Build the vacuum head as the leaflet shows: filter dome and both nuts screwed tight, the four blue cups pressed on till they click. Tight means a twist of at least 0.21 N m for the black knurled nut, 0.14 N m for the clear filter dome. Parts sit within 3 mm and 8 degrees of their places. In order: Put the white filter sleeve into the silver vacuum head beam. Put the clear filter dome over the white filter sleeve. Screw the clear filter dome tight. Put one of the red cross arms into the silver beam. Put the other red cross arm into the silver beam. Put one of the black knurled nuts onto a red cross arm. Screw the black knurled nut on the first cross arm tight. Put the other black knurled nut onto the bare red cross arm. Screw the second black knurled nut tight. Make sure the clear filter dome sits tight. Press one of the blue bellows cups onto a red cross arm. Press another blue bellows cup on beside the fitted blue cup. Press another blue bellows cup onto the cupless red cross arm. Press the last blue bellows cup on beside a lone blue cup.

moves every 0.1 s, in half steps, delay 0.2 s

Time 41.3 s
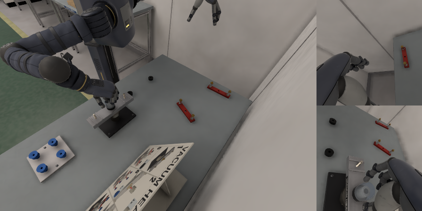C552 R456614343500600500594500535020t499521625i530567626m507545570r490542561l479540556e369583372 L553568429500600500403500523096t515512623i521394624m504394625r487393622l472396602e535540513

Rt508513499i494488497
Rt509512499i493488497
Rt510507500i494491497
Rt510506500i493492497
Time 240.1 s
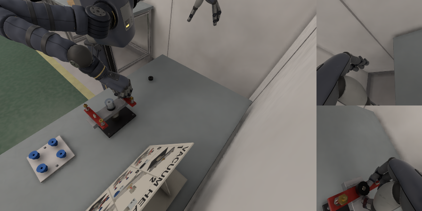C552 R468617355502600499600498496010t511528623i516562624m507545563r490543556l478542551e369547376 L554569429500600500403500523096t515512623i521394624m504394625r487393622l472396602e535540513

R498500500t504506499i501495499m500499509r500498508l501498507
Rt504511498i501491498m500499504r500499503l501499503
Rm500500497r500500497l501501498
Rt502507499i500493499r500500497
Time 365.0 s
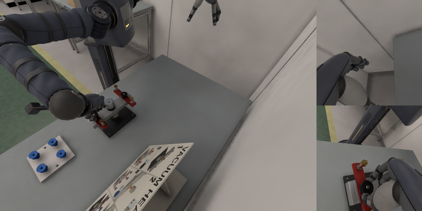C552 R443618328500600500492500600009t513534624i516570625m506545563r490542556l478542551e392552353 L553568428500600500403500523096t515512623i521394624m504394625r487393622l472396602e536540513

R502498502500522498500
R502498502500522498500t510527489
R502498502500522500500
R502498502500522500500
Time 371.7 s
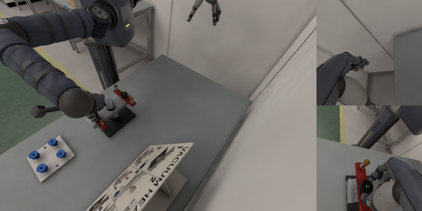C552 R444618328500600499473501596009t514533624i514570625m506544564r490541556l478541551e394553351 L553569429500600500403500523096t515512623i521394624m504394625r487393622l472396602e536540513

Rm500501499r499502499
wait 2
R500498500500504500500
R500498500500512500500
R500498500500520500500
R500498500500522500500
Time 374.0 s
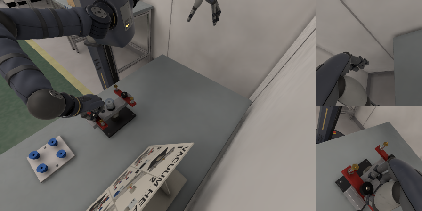C552 R443618328499600500540501592007t506534623i519567625m506545563r490543556l478542551e385549358 L553568429500600500403500523096t515512623i521394624m504394625r487393622l472396602e536540513

R500498502498522500500
R502500500500494500500t523537480
hold
hold
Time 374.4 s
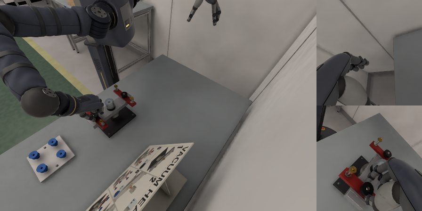C552 R443618329499600500546501589007t506534623i520567625m506545563r490543556l478542551e384549359 L553568429500600500403500523096t515512623i521394624m504394625r487393622l472396602e536540513

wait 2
Rt514523492i499478492
Rt502502500i500498500
Rt500499500i500501500
R500500500t501498500i501503500
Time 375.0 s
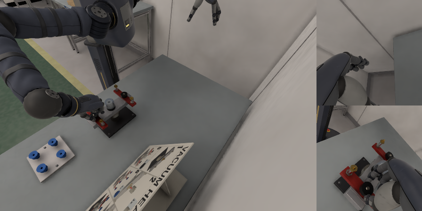C552 R443618329498600500544501590008t507533623i519567625m506545563r490543556l478542551e384549359 L553568429500600500403500523096t515512623i521394624m504394625r487393622l472396602e536540513

Rt502497500i500504500
Rt504492500i500506500m500499502r500499502l500499501
Rt506489500i497507500m500498506r500498504l500498504
Rt506492501i496504500m500498507r501497505l500499503
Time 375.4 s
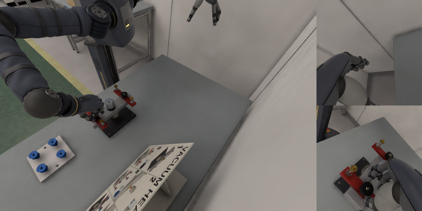C552 R443618328499600500544501590013t507530623i520571625m506545563r490543556l478542551e384549359 L553569429500600500403500523096t515512623i521394624m504394625r487393622l472396602e536540513

Rt505497501i497499500m500499507r500499506l501499505
Ri498496500m500500506
Rt502501500r500500502l500500503
Rr500500502l500500502
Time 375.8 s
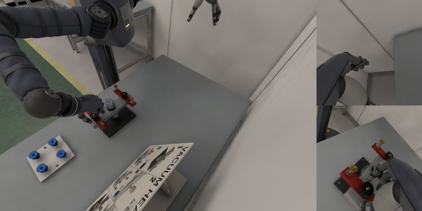C552 R443618329499600500545501590023t513521624i516575625m506543571r490540562l478540555e384549359 L553569429500600500403500523096t515512623i521394624m504394625r487393622l472396602e536540513

Rr500500502
Rr500500502
R500496500t501494500i500505500r500500502l500500501
R500490500t500494500
R500482502500498498500
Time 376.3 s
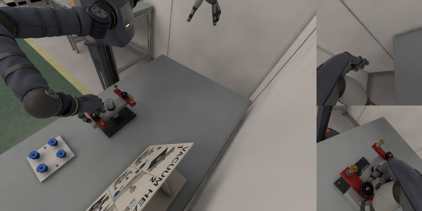C552 R443618329499600500545501590021t515522624i515572625m506543574r490541565l478540558e384549359 L553569429500600500403500523096t515512623i521394624m504394625r487393622l472396602e536540513

R502474502t500498500l501499501
R502470502500496500500
R500470502500496500500
R500472500
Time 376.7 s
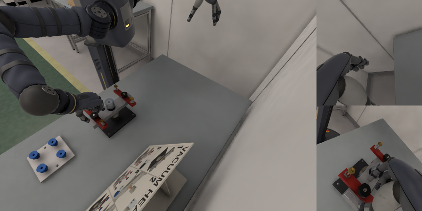C552 R443613329500600500543500590029t515516624i515577625m506543574r490541566l479539559e384548360 L553568429500600500403500523096t515512623i521394624m504394625r487393622l472396602e536540513

R500476502
R500484502
R500494502500498500500
hold
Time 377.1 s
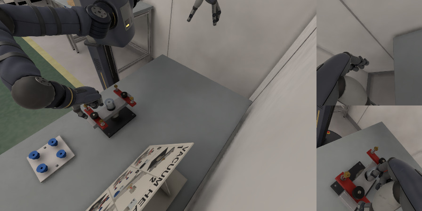C552 R443608329500600500542500591029t515516624i515577625m506543574r490541566l479539560e383547360 L553569429500600500403500523096t515512623i521394624m504394625r487393622l472396602e536540513

R500500500
hold
Rt500499500i500502500m500500501
Rt500494501i501508501m499501510
Rt500484501i504518501m498508529
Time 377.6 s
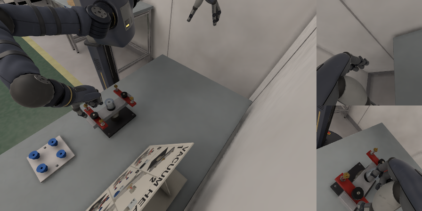C552 R443608329500600500541500591029t515516624i515577625m506543574r490541566l479539560e383547360 L553569429500600500403500523096t515512623i521394624m504394625r487393622l472396602e536540513

Rt500477499i506520500m499535546
Rt500478498i506517499m500555540
Ri505511498m500552522
Ri503507499m502530504
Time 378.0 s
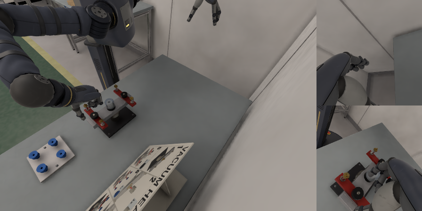C552 R443608329500600500541500591066t515498625i520597626m504561614r490541566l479539560e383547360 L553569429500600500403500523096t515512623i521394624m504394625r487393622l472396602e536540513

Rm501514499
hold
R500500500t500507501i500492501m501492500
R500502500t500511501i500484501m500487500
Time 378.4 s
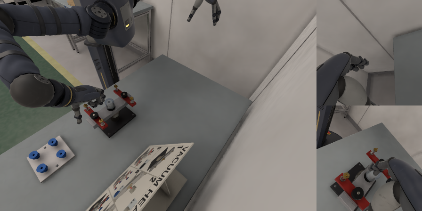C552 R443608329500600500541500591096t515488623i524605624m506604625r490541566l479539560e383547360 L553569429500600500403500523096t515512623i521394624m504394625r487393622l472396602e536540513

R500504498t500515501i500485501m500487500
Rt500513500i500488500m500488500
R498502500t500512500i500488500m500488500
Rt500513500i500488500m500488500
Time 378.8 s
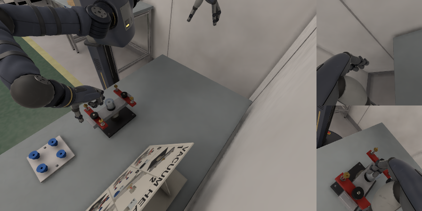C552 R443608329500600500541500591075t515501624i524590625m506592625r490541566l479539560e384547360 L553569429500600500403500523096t515512623i521394624m504394625r487393622l472396602e536540513

R500502502t500503500i500499500m500499500
Rt500507500i500499500m500499500r500500499l500500499
R500502502t500503500i500497500m500495500r500499500l500501500
R500502502m500495500l500501500
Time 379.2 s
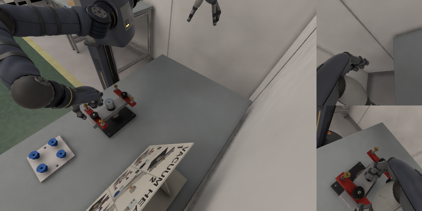C552 R443609329500600500541500591055t515512624i524581625m506582625r490541566l479539560e383547360 L553568429500600500403500523096t515512623i521394624m504394625r487393622l472396602e536540513

R500502502t500503500m500495500l500500501
R500502502t500504500m500499500l500499500
R500502500t500501500m500499500r500501500
R500502500t500502500i500498500m500498500
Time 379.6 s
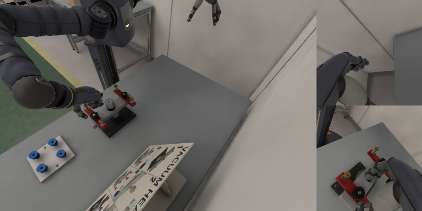C552 R443609329500600500541500591046t515516624i524577625m506577625r490540566l479539560e383547360 L553569429500600500403500523096t515512623i521394624m504394625r487393622l472396602e536540513

R500504500t500499500i500499500m500499500
R500506500
R500508502i500501500
R500510502
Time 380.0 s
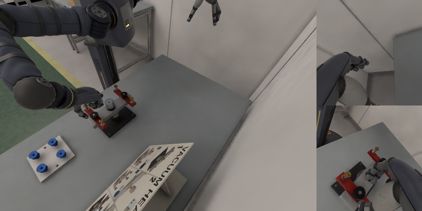C552 R443610329500600500541500591043t515518624i524575625m506576625r490540566l478539559e383548360 L553569429500600500403500523096t515512623i521394624m504394625r487393622l472396602e536540513

R500510500
R500508500t500501500
R500508500
R500508502
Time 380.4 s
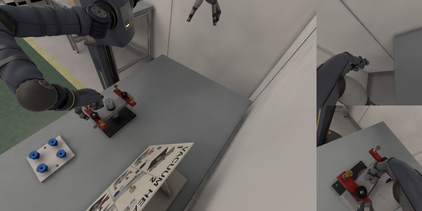C552 R443612329500600500541500591044t515517624i524576625m506576625r490540566l478539559e383548360 L553569429500600500403500523096t515512623i521394624m504394625r487393622l472396602e536540513

R500508502
R500508500
R500510498
R500510500
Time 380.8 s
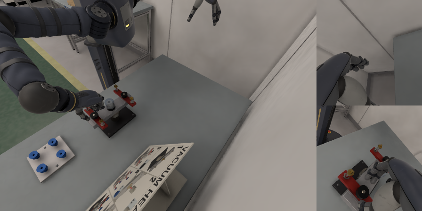C552 R443614329500600500541500591043t515518624i524576625m506576625r490540566l478539559e384549359 L553569429500600500403500523096t515512623i521394624m504394625r487393622l472396602e536540513

R500510502
R500510500
R502508500
R500504500
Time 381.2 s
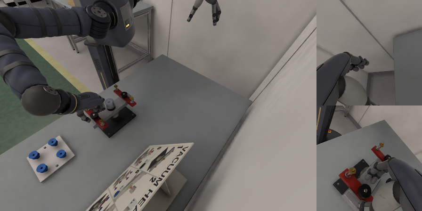C552 R443616329500600500541500591043t515518624i524576625m506576625r490540566l478539559e384549359 L553569429500600500403500523096t515512623i521394624m504394625r487393622l472396602e536540513

R500502500
R500502500
hold
hold
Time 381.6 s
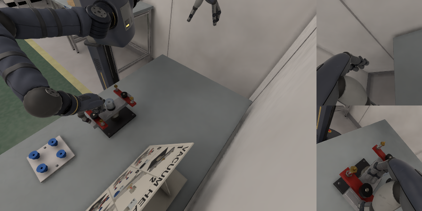C552 R443617329500600500541500591043t515518624i524576625m506576625r490540566l478539559e384549359 L553569429500600500403500523096t515512623i521394624m504394625r487393622l472396602e536540513

R500500500t500503500i500497500m500497500
R498502500t500505500i500495500m500495500
Rt500505500i500495500
Rt500505500i500495500m500495500
Rt500504500i500495500m500495500
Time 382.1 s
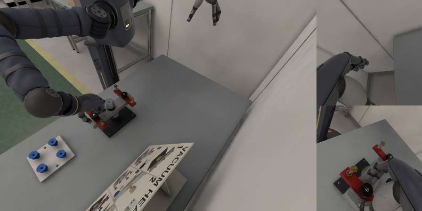C552 R443618329500600500541500591037t515521624i524573625m506572625r490540566l478539559e384550359 L553569429500600500403500523096t515512623i521394624m504394625r487393622l472396602e536540513

Rt500504500i500495500m500495500
Rt500504500i500495500m500495500
Rt500505500i500495500m500495500
Rt499500500i500495500m500495500
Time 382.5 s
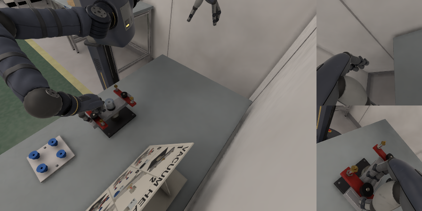C552 R443618329500600500541500591026t515525625i524567625m506567625r490540566l478539559e384550359 L553569429500600500403500523096t515512623i521394624m504394625r487393622l472396602e536540513

Rt500507498i499497499m500497499
Rt502521494i498491497m500492496r500500497l501501498
Rt503533487i498486494m499487493
Rt504534486i498484494m499485493r500500497l501501497
Rt504534486i498483494m499484493r500500497l501500497
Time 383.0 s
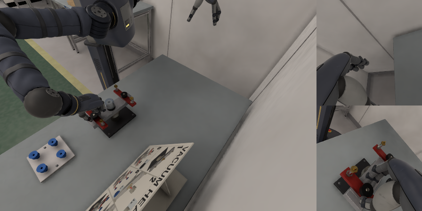C552 R443618329500600500541500591022t515527624i523564625m506564625r490541565l479539558e384550359 L553569429500600500403500523096t515512623i521394624m504394625r487393622l472396602e536540513

Rt504533487r500500497
Rr500500497l500500498
R502498502r500500497l500500498
hold
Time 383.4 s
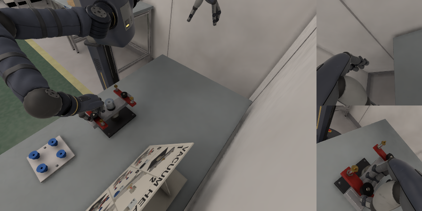C552 R442618329500600500541500591020t515528624i524564625m505564625r490540561l479539555e384550359 L553569429500600500403500523096t515512623i521394624m504394625r487393622l472396602e536540513

R502496502t504533486r500501497l500501498
hold
hold
R502496504500504498500r499501498l500501499
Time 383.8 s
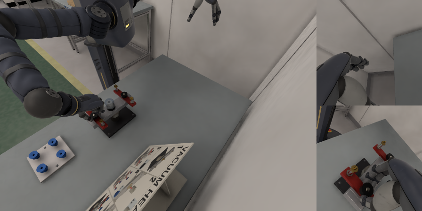C552 R443618329500600500541500591020t515528624i524564625m505563625r490541558l479540553e384550359 L553569428500600500403500523096t515512623i521394624m504394625r487393622l472396602e536540513

R500496504500506498500
R502496504500508500500
R502498502500508500500
R502498502500506500500
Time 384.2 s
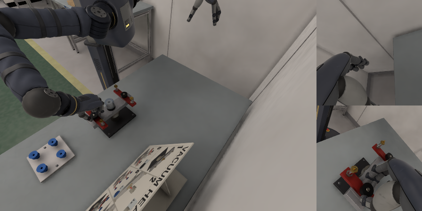C552 R442618329500600500545500589020t515528624i524563625m505564625r490542556l478541551e383549360 L553568428500600500403500523096t515512623i521394624m504394625r487393622l472396602e536540513

R502498502500506500500
R502498502500508500500
R502496502500508500500
R502496500500506500500
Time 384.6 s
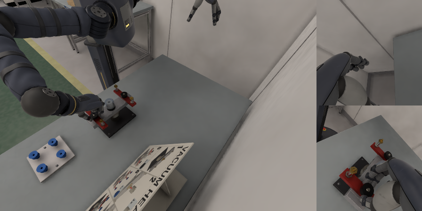C552 R442618329500600500549500587020t515528624i524563625m505564625r490542556l478541551e382549360 L553568428500600500403500523096t515512623i521394624m504394625r487393622l472396602e536540513

R504496500500508500500e500492504
R502496500500508498500e498490506
R502494500500508498500e496494506
R502496500500508500500
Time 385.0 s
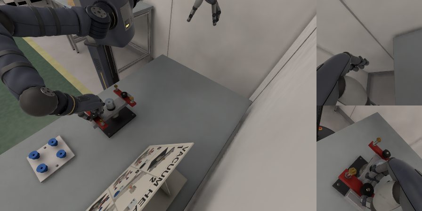C552 R442618329500600500554500584020t514528624i524563625m505564625r490542556l478541551e382548361 L553568429500600500403500523096t515512623i521394624m504394625r487393622l472396602e536540513

R502496500500508500500
R504496500500508500500
R504496500500508500500t508533486m500483492r500501500l500501499
R504496500498508500500
